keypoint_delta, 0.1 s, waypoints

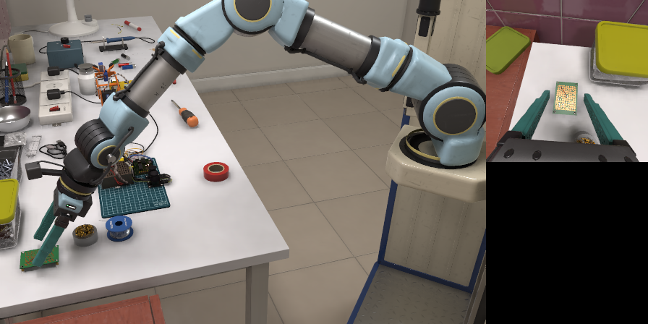R -384 653 780, -54 82 -17, -29 1 96, 68. Camera 685, 0 51 86, 100 0 0

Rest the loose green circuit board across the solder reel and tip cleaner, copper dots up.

R500512498
